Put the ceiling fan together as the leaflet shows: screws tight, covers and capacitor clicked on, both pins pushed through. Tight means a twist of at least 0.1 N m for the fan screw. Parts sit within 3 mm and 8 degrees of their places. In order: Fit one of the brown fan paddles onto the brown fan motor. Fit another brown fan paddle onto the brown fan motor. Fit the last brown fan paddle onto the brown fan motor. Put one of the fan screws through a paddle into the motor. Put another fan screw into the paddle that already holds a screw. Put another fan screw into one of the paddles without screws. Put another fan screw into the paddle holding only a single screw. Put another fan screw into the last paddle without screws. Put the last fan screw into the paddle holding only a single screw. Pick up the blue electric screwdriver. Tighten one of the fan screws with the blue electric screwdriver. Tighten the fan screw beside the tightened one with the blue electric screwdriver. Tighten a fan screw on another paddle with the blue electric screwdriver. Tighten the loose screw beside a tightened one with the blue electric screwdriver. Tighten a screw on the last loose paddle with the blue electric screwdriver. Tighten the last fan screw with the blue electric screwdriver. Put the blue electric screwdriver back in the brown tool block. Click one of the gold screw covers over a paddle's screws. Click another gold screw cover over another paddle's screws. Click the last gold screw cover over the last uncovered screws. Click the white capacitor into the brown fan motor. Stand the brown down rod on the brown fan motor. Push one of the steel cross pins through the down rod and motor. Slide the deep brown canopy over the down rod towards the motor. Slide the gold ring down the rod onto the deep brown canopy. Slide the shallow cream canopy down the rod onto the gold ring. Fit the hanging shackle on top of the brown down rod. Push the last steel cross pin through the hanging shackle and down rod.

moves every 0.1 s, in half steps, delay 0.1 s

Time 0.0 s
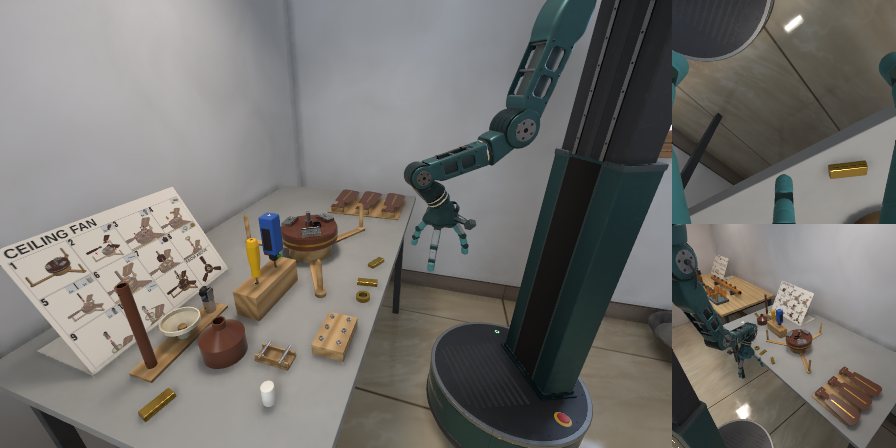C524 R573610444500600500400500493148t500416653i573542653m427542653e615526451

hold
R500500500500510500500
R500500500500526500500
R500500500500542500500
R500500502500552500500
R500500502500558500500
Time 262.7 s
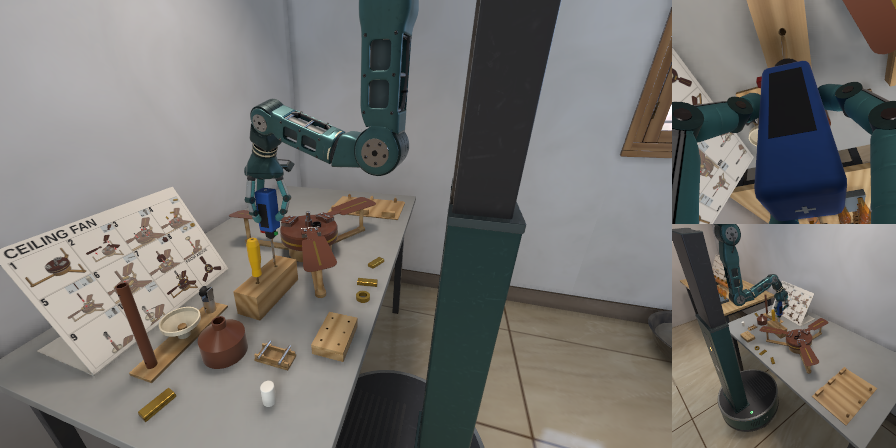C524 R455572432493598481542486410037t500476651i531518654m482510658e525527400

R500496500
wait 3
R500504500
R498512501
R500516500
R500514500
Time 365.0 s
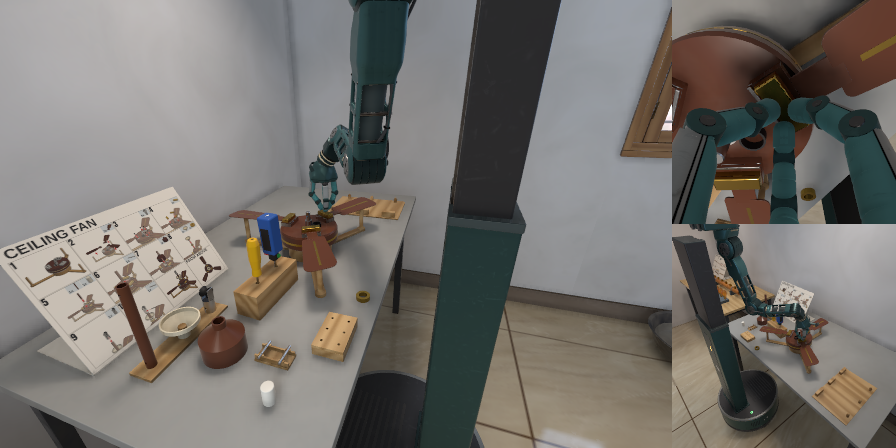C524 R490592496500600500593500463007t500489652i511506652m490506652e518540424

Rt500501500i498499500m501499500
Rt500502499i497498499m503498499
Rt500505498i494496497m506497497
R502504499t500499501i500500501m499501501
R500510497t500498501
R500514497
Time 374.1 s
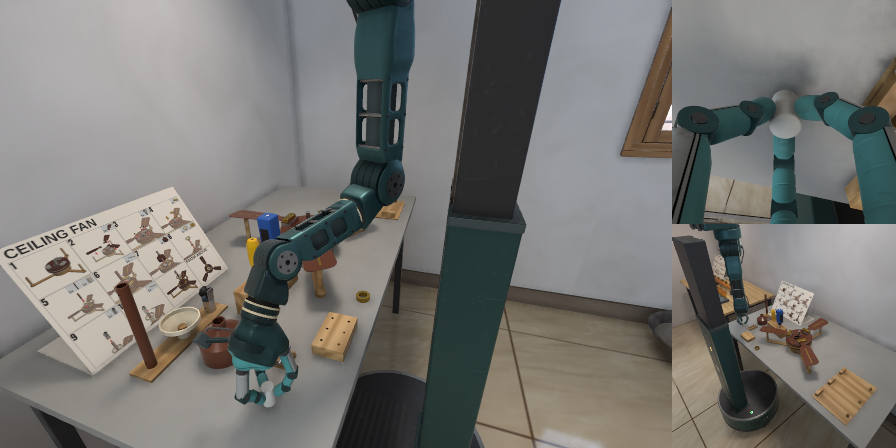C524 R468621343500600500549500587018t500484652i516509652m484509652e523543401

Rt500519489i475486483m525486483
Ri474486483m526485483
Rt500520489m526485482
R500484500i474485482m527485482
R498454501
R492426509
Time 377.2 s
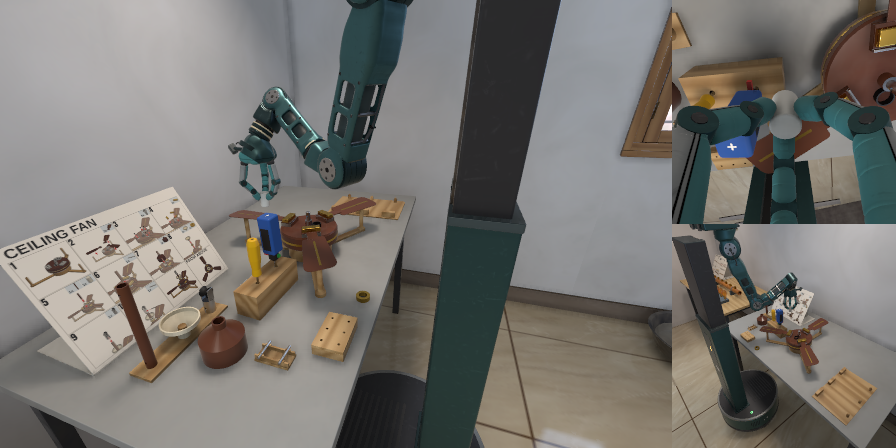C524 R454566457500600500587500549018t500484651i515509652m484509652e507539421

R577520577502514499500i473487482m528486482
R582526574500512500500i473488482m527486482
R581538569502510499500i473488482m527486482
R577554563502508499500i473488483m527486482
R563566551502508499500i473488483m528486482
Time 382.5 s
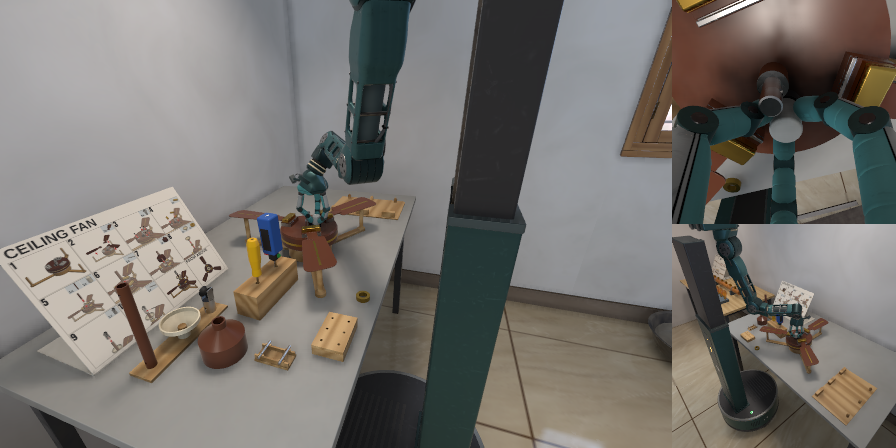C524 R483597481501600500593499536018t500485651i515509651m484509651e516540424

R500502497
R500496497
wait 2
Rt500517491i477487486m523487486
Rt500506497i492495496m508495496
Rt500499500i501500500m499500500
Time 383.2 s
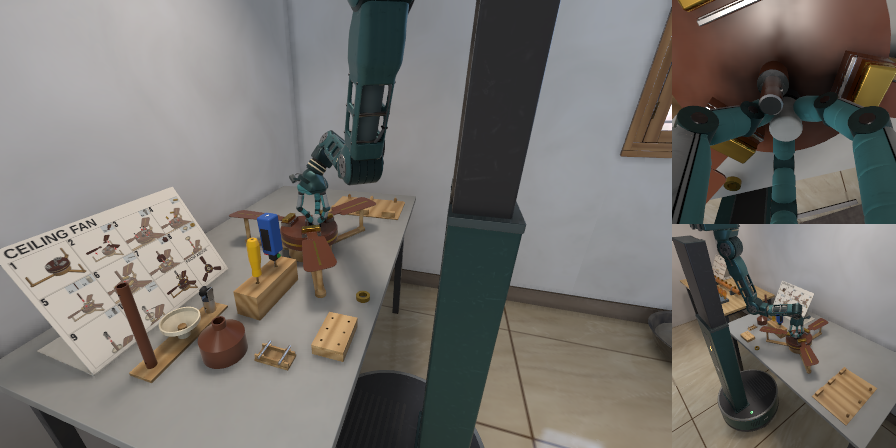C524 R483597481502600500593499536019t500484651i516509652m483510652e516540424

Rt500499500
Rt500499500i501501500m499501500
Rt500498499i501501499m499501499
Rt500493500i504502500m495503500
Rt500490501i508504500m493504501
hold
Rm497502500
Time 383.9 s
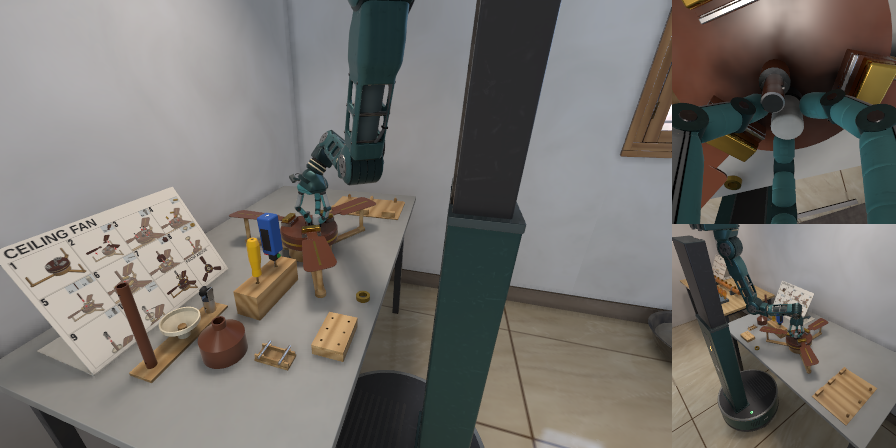C524 R483596481502600500593499536036t500475652i523513652m477513652e516540424

Rt500498500i501501500
hold
Rt500499500
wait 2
R500472500t500501500i499499500m501499500
R496446498t500505499i494496498m506496498
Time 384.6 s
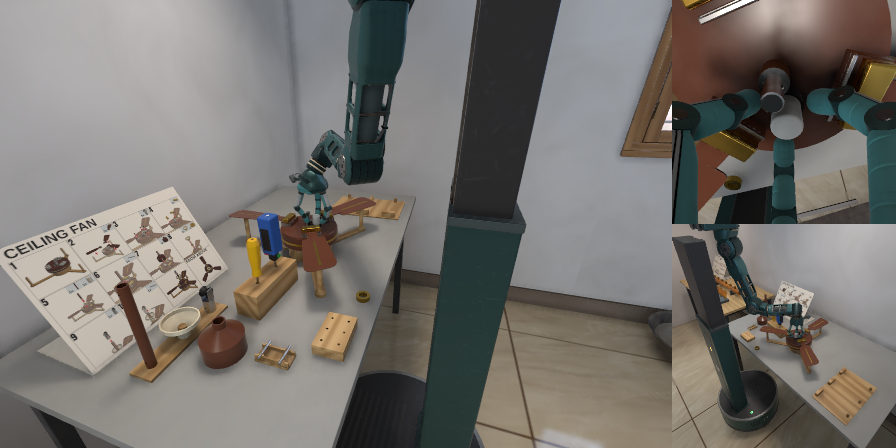C524 R483595481502600500593499536041t500471652i525515652m475514652e516540424

R474434482500496500500t500501500i499499500m501499500
R446440461500490500500t500505499i494496498m506496498
R424452444498484501500t500498501i502501501m498501501
R415464436498482501500
R410474430498480501500
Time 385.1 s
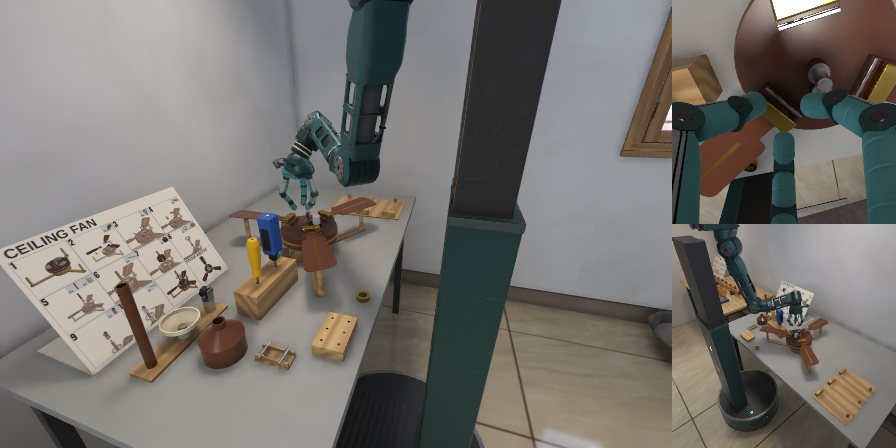C524 R469580471501600500589499545035t500474652i522513652m478513652e512540422

R409480428500478500500t500499500
R411484427498476501500
R411484424498474501500
R413484423498474501500
R414484422498472501500
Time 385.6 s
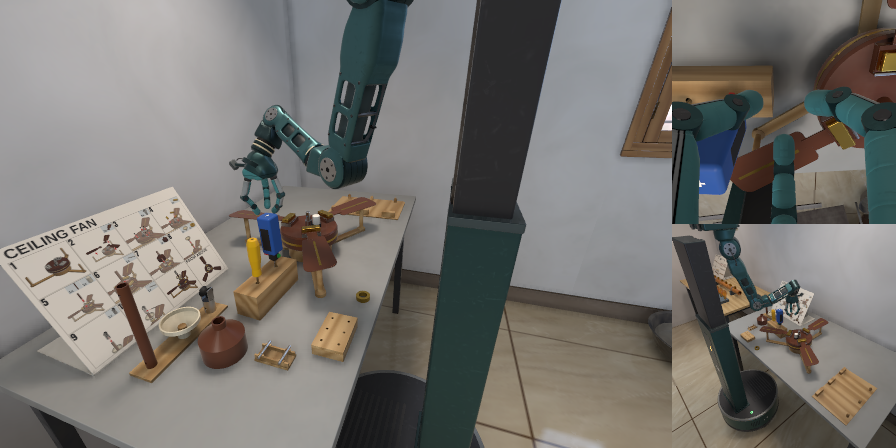C524 R446576451502600500577498563038t500473652i524514652m477513652e504539419

R419484418498470501500
R423484413498470501500
R426484410500470503500
R429486408500468503500
R437490405498468501500
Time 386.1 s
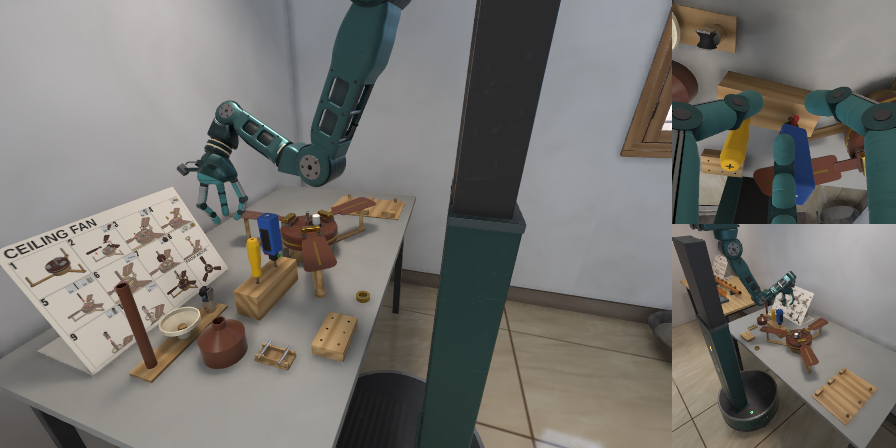C524 R426572428501600501557499582038t500473652i524514652m477513652e491536415

R442492401498468501500
R445494399498468501500
R448494397498468501500
R454496395498468501500
R460496393498468501500
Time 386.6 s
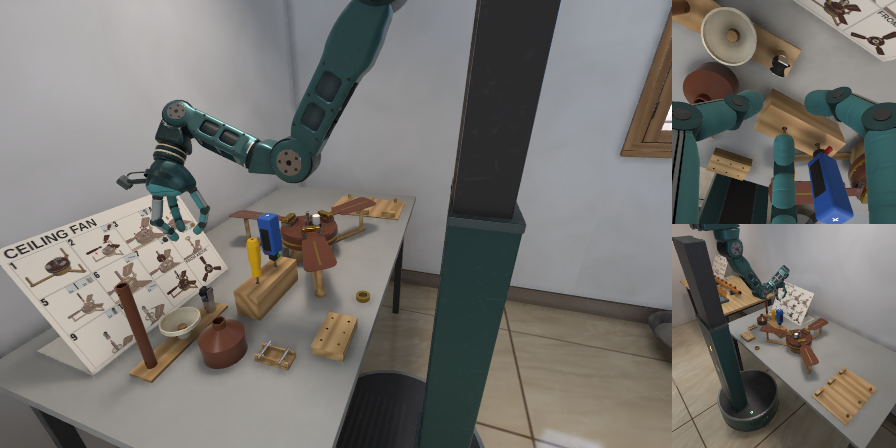C524 R412570401501600501531499595038t500473652i524514652m477513652e479531408

R464494392498468501500
R469494391498470501500
R475496386498472501500
R480500386498476501500
R484510405498482501500
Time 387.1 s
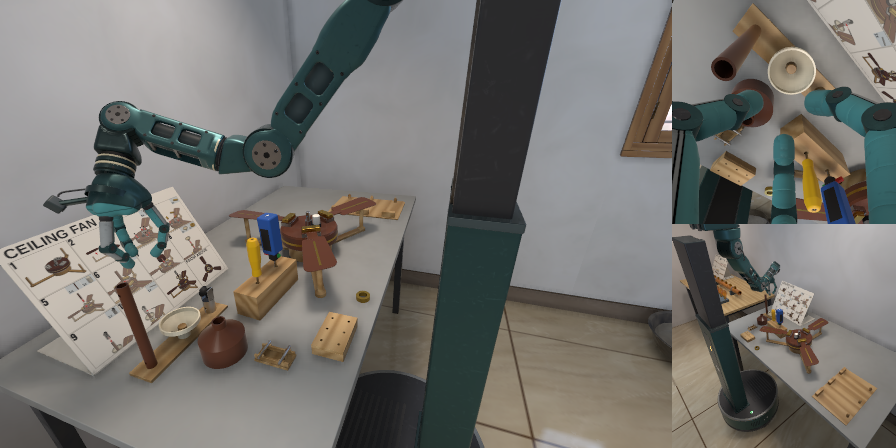C524 R404569372501600501505499600038t500473652i524514652m477513652e469524396

R490516433498486501500
R496512468
R498504491
hold
hold
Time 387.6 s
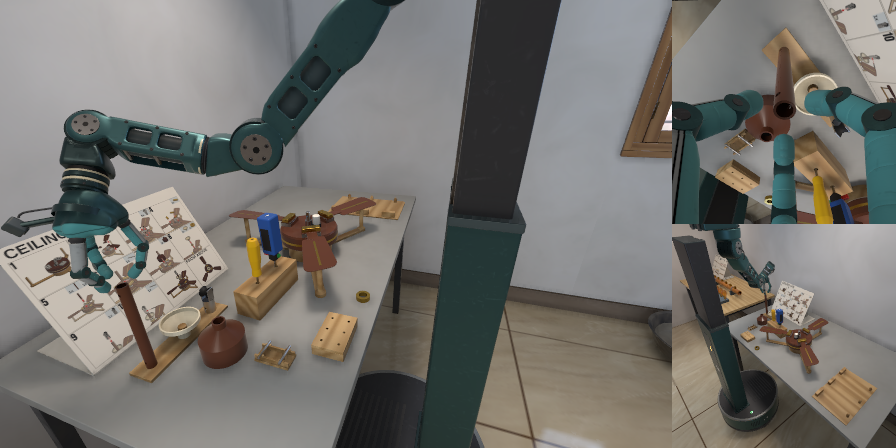C524 R403572363500600500499500600038t500473652i524514652m477513652e467522391

hold
hold
R504524502
R506548505
R505562506
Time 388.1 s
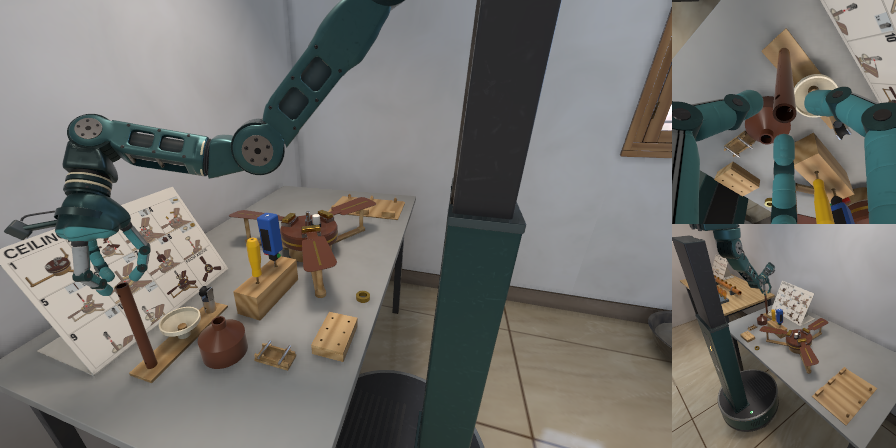C524 R403577364500600500499500600038t500473652i524514652m477513652e468523392

R501564504
R500568503
R500566503
R498556501
R499544498
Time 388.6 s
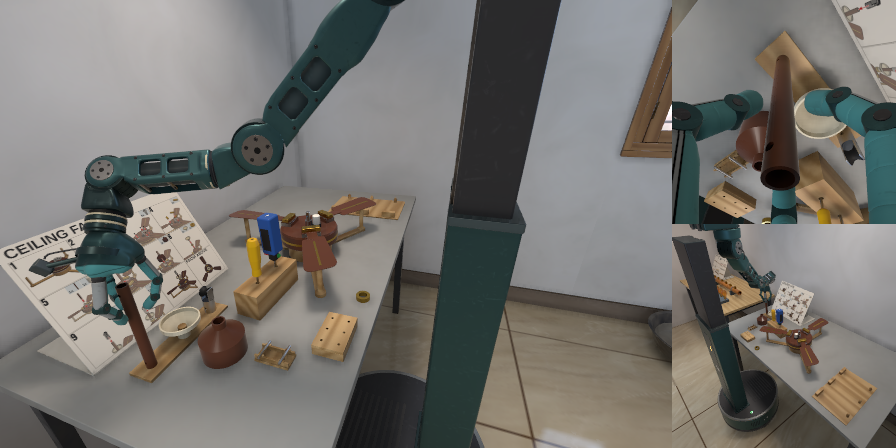C524 R403593364501600500499500600038t500473652i524514652m477513652e466522392

R500526497
hold
R500500500
hold
Rt500503500i498499500m502499500
Rt500508500i493496500m506496500
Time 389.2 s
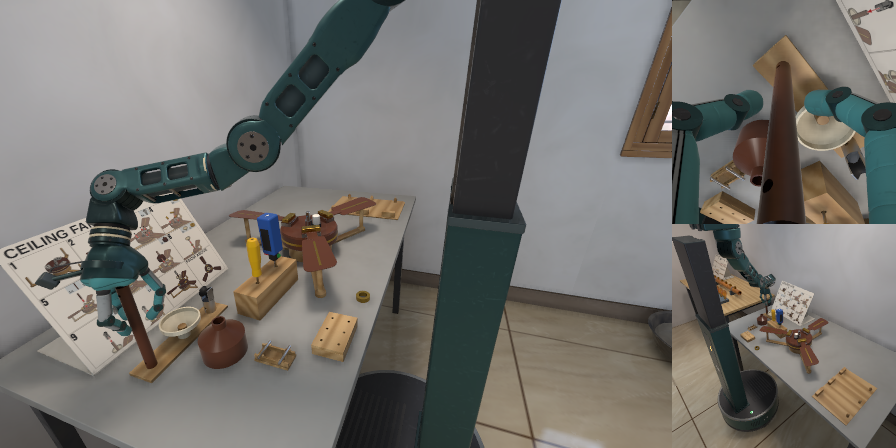C524 R403597364500600500499500600037t500473652i523514652m477513652e466521392

Rt500512500i490494500m510494500
Rt500512500i490494500m510494500
Rt500503500i497499500m503499500
Rt500505496i492496495m508496495
Rt500512492i484491489m516491489
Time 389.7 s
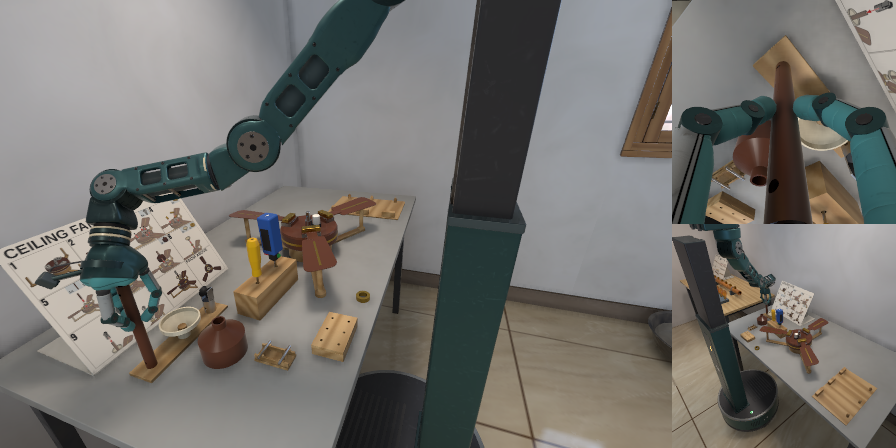C524 R403597364500600500499500600017t500483652i515509652m485509652e466521392

Rt500517490i479488485m521488485
Rm521488486
Ri480489487
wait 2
R500480500m520488487
R500460500
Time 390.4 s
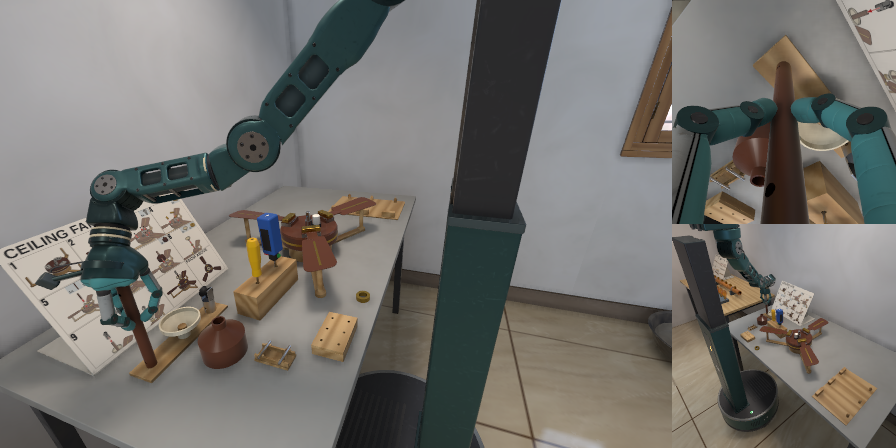C524 R403597364500600500499500600014t500485651i513508651m486508651e466521392

R502452499
R504450499t500517490i479488486m521487485
R503448500t500519489i476486484m524486483
R500440500t500522487i474485481m527484480
R490420493497502502500i474484480
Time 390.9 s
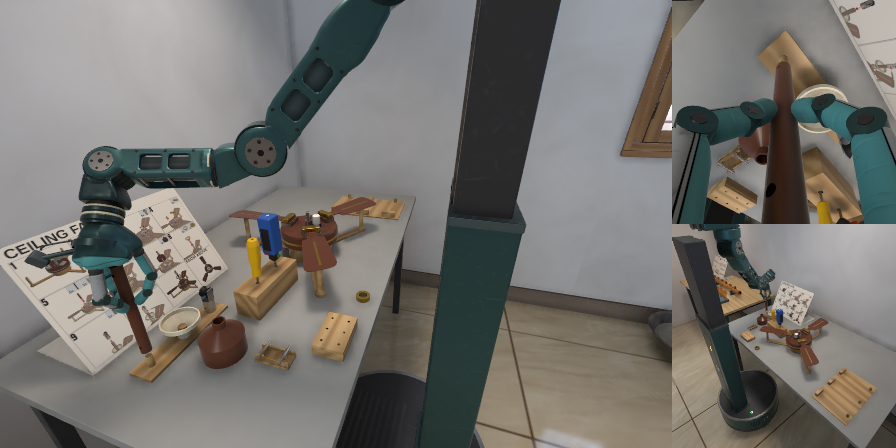C524 R404584364500600500499500600014t500485651i513508651m486508651e469524392

R479400486495502504500
R474390489495502506500
R476388501497500512500
R471392521500496523500
R464400539504490532500
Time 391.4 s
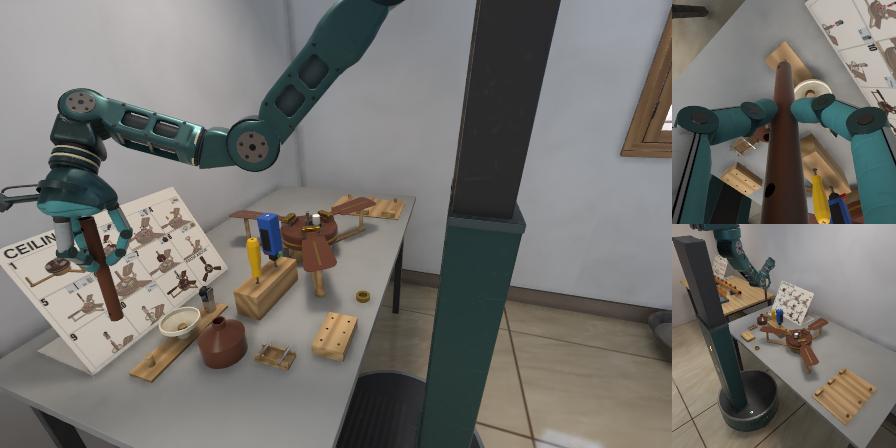C524 R398558363492600497500503600014t500485651i513508650m486508651e465520392

R454414559510486540500
R449428573513482545500
R449438583519480546500
R453442585523480548500
R458444588527478547500
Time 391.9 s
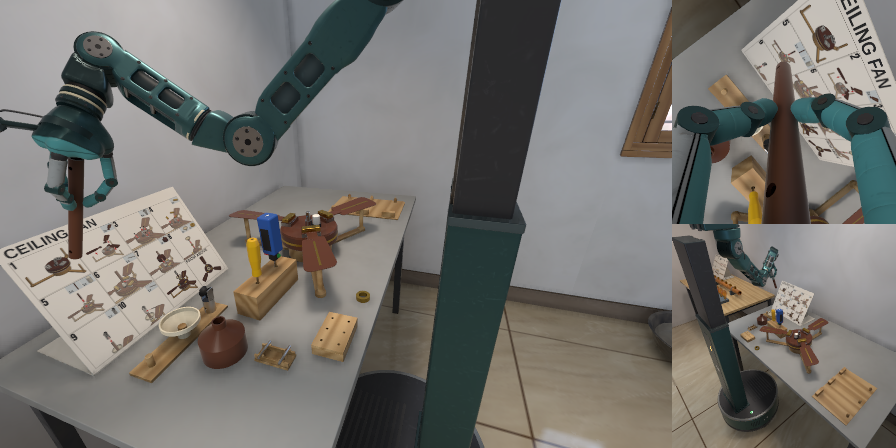C524 R385537380455589503486489598014t500485651i513508650m486508651e464520399

R464444592532478546500
R469442593536476545500
R478440591539474543500
R487438590545474541500
R494438589549474539500
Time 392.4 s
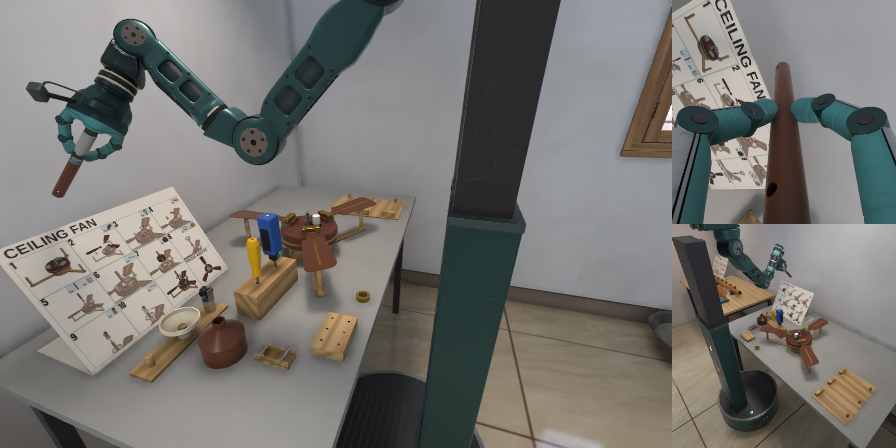C524 R375521404422561513477453585014t500485651i513508650m486508651e466521408

R502444586552474536500
R506448582554472532500
R514454576557472527500
R522462573559472523500
R528470569562474516500m527483479
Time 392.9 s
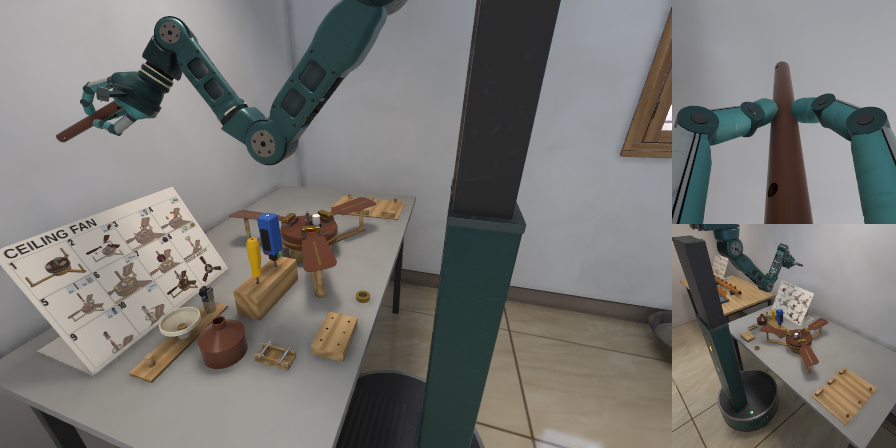C524 R377507426405529512479414546014t500485651i513508650m486508651e471524416

R532474566561474512500m527483479
R537484563562472506500m527483479
R543492561564472502500m527483479
R550500557565474497500i474484480m527483479
R558506554562474493500m527483479
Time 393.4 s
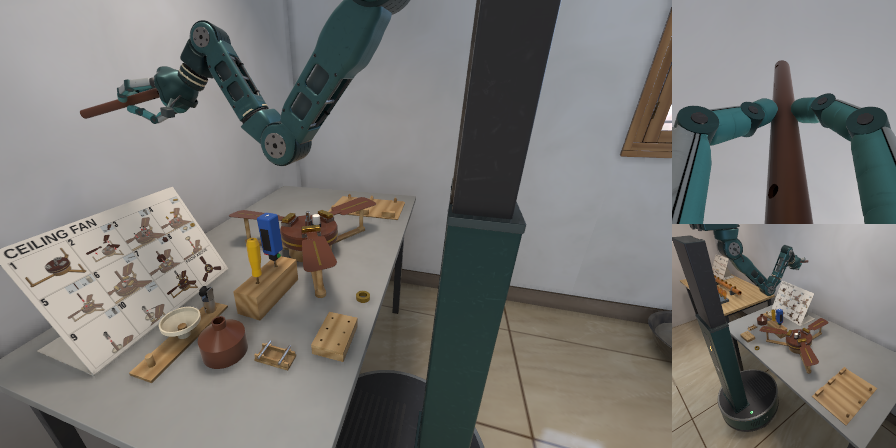C524 R386502443402518500482402488014t500485651i513508650m486508651e477526423

R565516554562474486500m526483479
R568522554560474480500i474484480m526483479
R569530556559476476500i474484480m526483479
R573536555557476473500i474484480m526483479
R579540556553476468500i474484480m526483479
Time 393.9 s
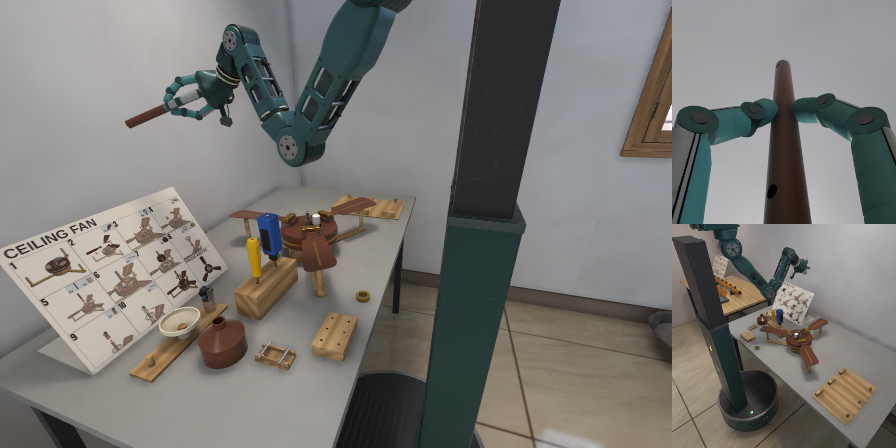C524 R403509457407537492477428435014t500485651i513508650m487508650e485529429

R585542557550476463500i474484480m526483479
R586544556545478459500i474484480m526483480
R585542551540480460500i474484480m526483480
R586542548536480458500i474484480m526483479
R589542546532480456500i474484480m526483479
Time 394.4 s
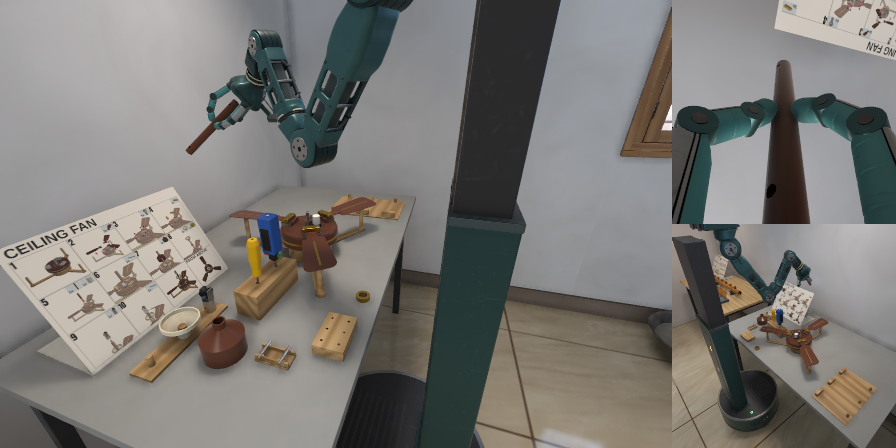C524 R426521472427568496476469408014t500485651i513508650m487508650e491531432

R595540544529482456500i474484480m526483479
R601540542524482455500i474484480m526483480
R601538539521482454500i474484480m526483480
R601538535517482452500i474484480m526483479
R600542528514484452500i474484480m526483479
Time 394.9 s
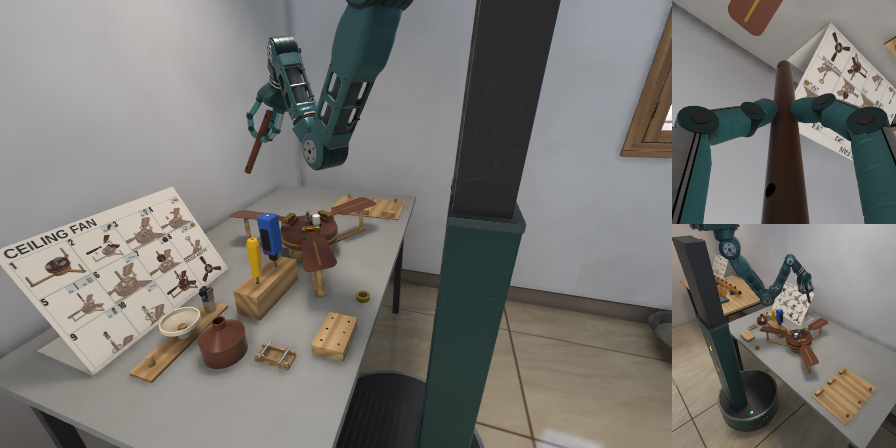C524 R452532484460591504486499401014t500485651i513508650m487508650e498533433

R597550523509484451500i474484480m526483479
R583564508504484455500i474484480m526483480
R565574497499486461500i474484480m526483480
R541578485494492475500i474484480m526483480
R523568481492498489500i474484480m526483479
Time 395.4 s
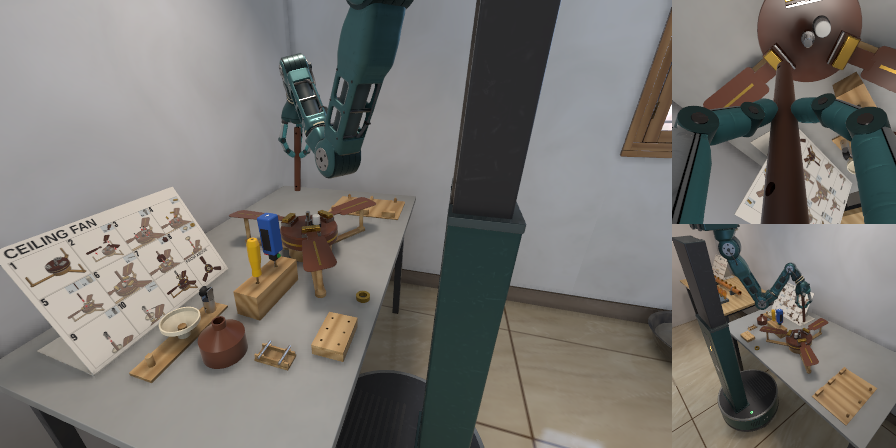C524 R475549487497600505501505400014t500485651i513508650m487508650e505538426

R511550484494500495500i474484480m526483479
R507532490496500498500i474484480m526483480
R502516496i474484480m526483480
R502504499i474484480m526483480
Ri474484480m526483480
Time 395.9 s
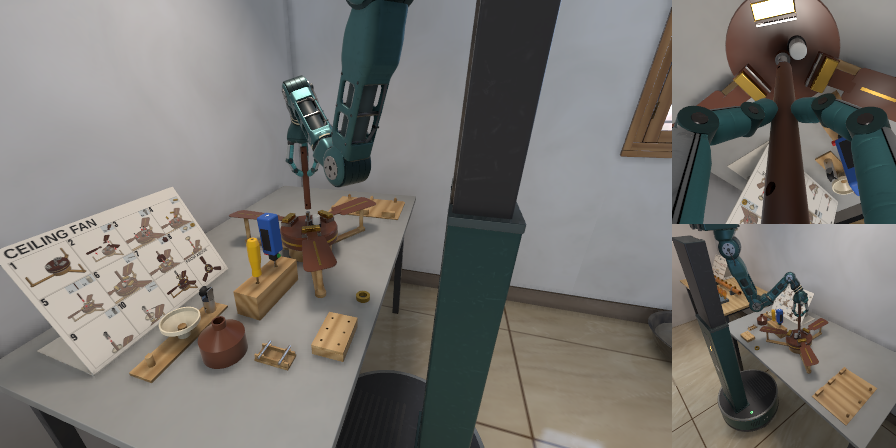C524 R477559484500600500502500400014t500485651i513508650m487508650e508539421

Ri474484480m526483480
R500500500500502500500i474484480m526483480
R500502503498506501500i474484480m526483480
R500504503498510501500i474484480m526483480
R500506503497510500500i474484480m526483480
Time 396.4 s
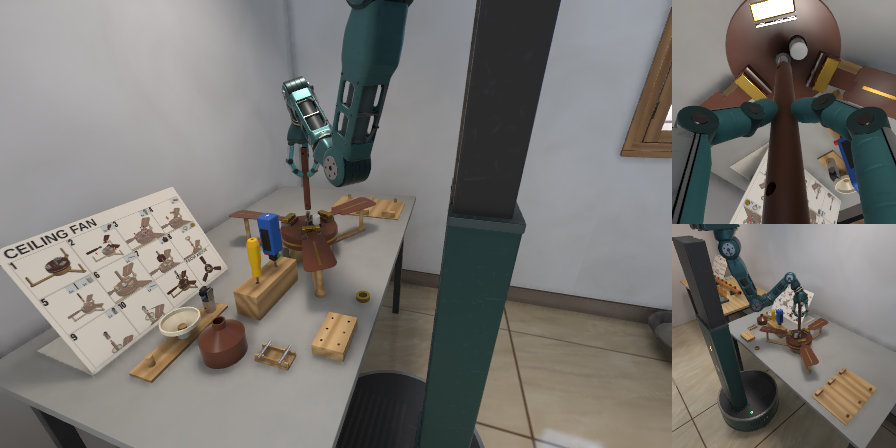C524 R477559484499600500498500400014t500485651i513508650m487508650e508539422

R500508500497506500500i474484480m526483480
R500508500i474484480m526483480
R499508498500502500500i474484480m526483480
R499506498i474484480m526483480
R497504500i474484480m526483480
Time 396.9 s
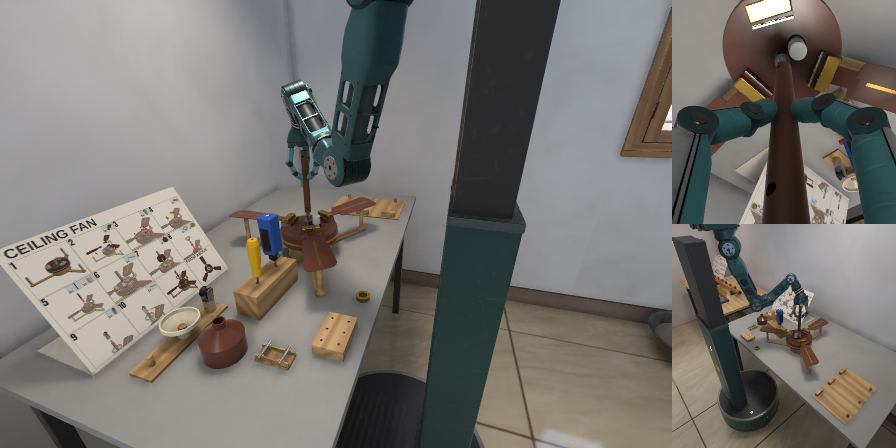C524 R477562484500600499494499400014t500485651i513508650m486508650e508539421

R499502498i474483480m526483480
R500500497i474483480m526483480
R503500500i474483480m526483480
R502500503i474483480m526483480
R500500503i474483480m526483480
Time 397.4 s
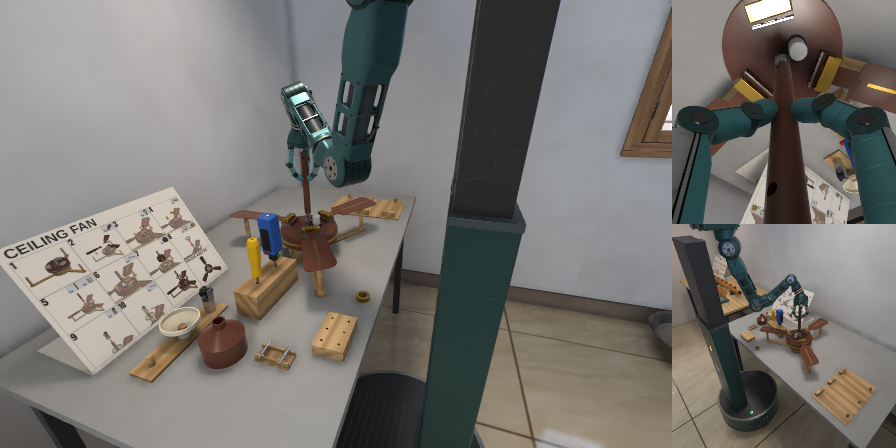C524 R477562484500600499494499400014t500485651i513508650m486508650e508539421

R497500502i474483480m526483480
R497500500i474483480m526483480
R499500498i474483480m526483480
R500502497i474483480m526482480
R502504499i474483480m526482480
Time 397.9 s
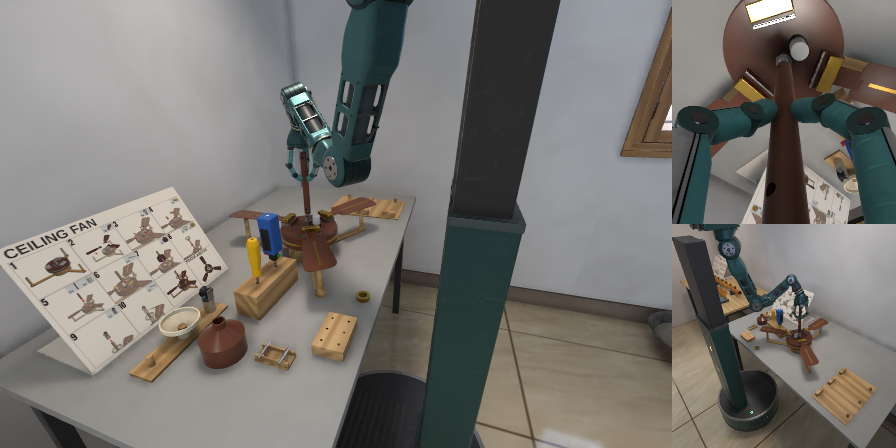C524 R477563484500600499494499400014t500485651i513508650m487508650e508539421

Ri474483480m526482480
R501500502i474483480m526482480
Ri474483480m526482480
Ri474483480m526482480
R500500500i474483480m526482480
R500510500i474483480m526482480
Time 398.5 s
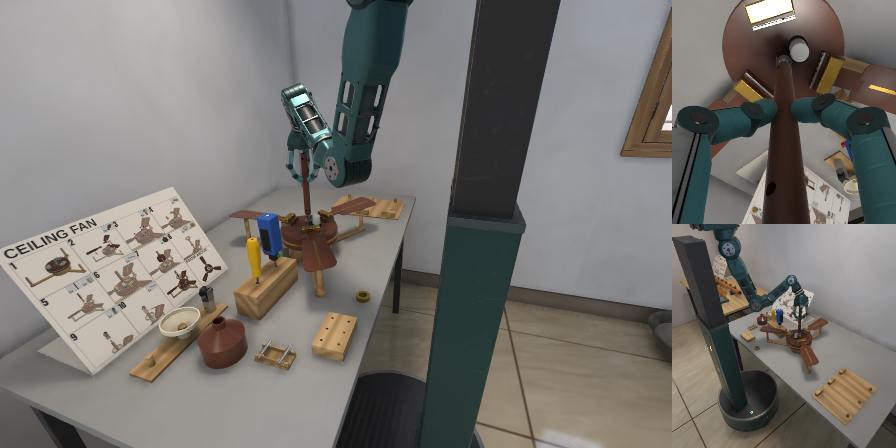C524 R477563484500600499494499400014t500485651i513508650m487508650e508539421

R500522500i474483480m526482480
R499526498i474483480m526482480
R500524500i474483480m526482480
R500518500i474483480m526482480
R500512500i474483480m526482480
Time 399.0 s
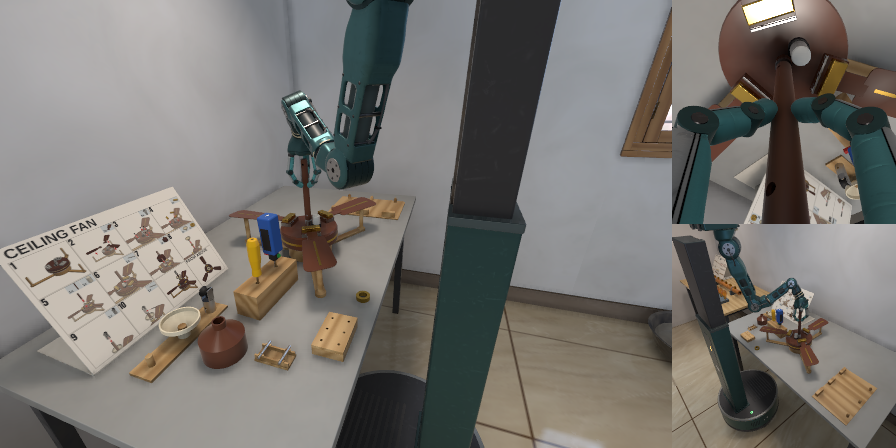C524 R477569485500600499494498400014t500485651i513508650m487508650e510540419

Ri474483480m526482480
Ri474483481m526482480
Ri474483481m526482480
Ri474483481m526482480
R500508500t500516491i480487486m520486486
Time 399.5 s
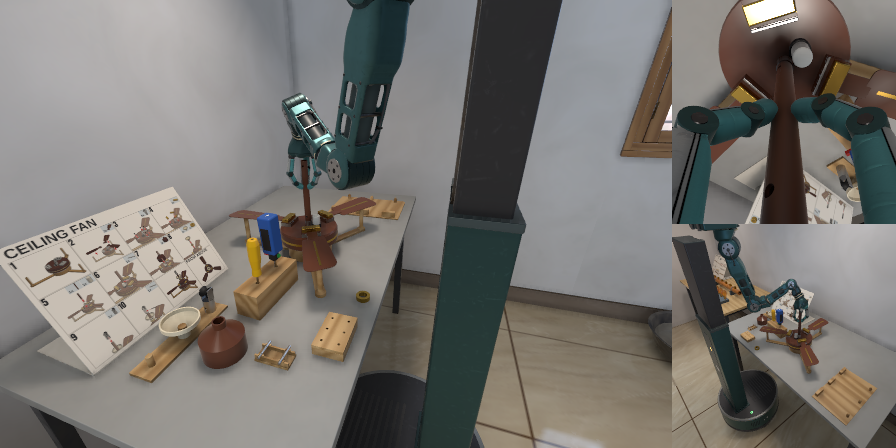C524 R477569485499600499494499400014t500485650i513508650m487508650e510540419

Rt500506497i493495496m507495496
Rt500499500i500500501m500500501
Rt500499500i501500500m499500500
Rt500498500i501501500m499501500
Rt500498500i501501499m499501499
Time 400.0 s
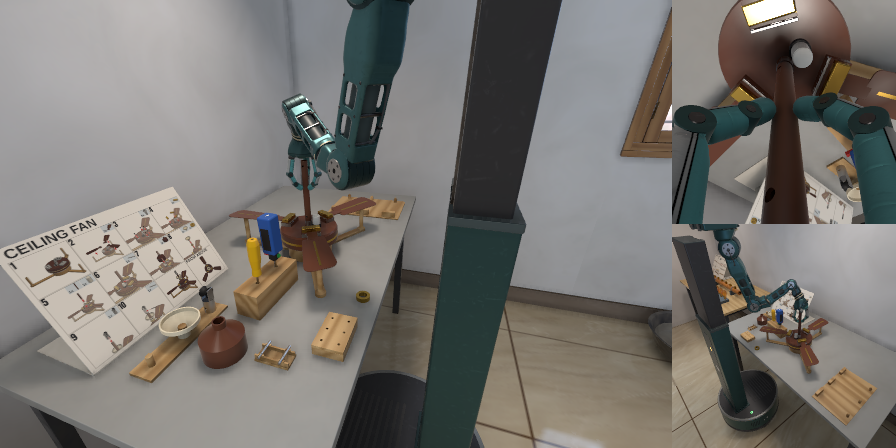C524 R477570485500600499494499400018t500483651i516509651m484509651e510540419

Rt500494500i505503500m495503500
Rt500492501i508504501m492505501
Rt500493501m494504501
Rt500495501m496502501
hold
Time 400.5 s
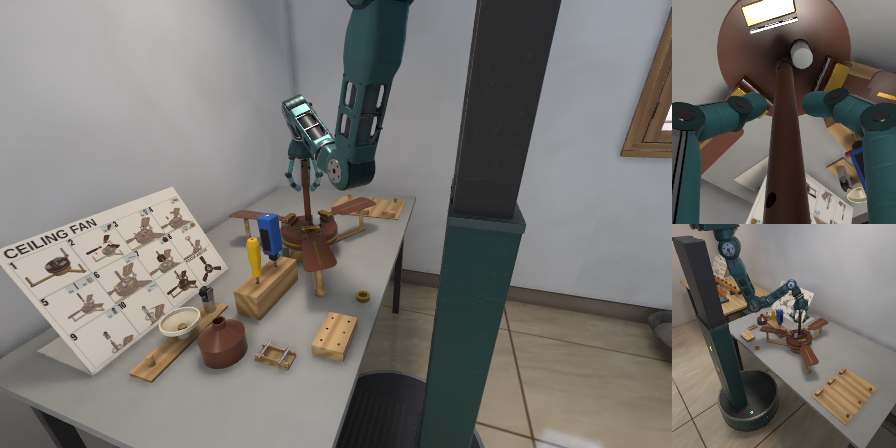C524 R477570484500600499494499400035t500474652i523513652m477513652e510540419

hold
hold
hold
hold
R502466499
R500432497
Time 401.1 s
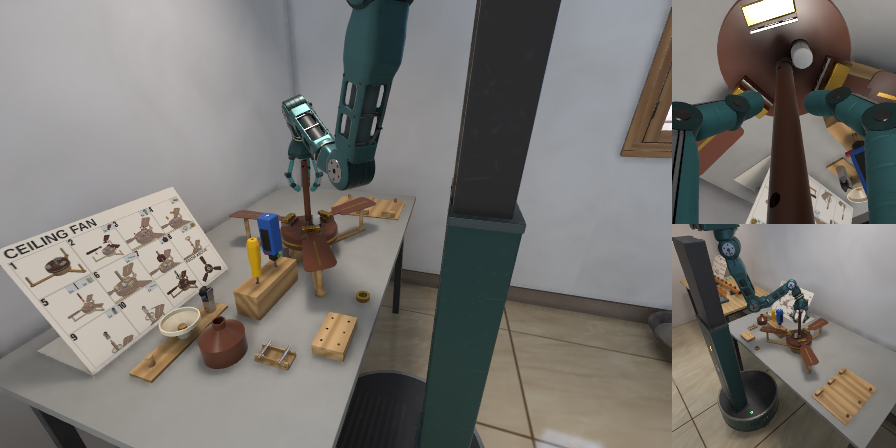C524 R477570484500600498494498400037t500473652i523513652m477513652e510540419

R499410498
R497404500501498502500
R499404496504498502500
R501416484508498504500
R496460448514496509500
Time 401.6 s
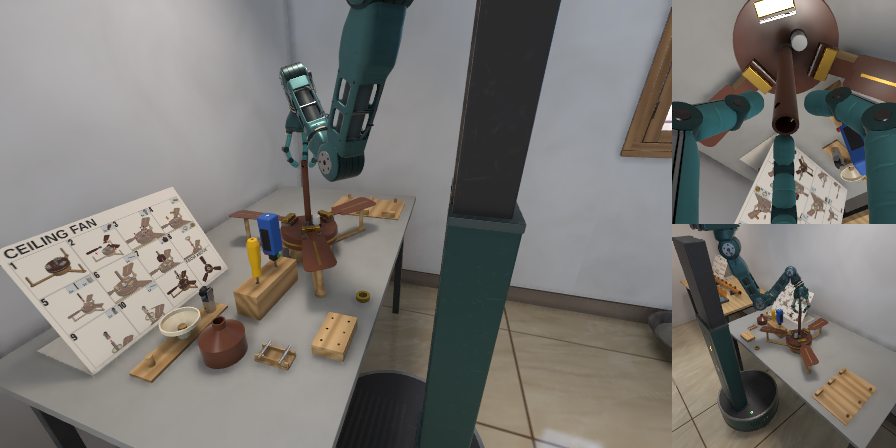C524 R477546484498600502495501400037t500473652i523514652m477513652e503536428

R493506413520492513500
R489536391517492512500
R486544391510494510500
R481546394502494509500
R478548399499494508500
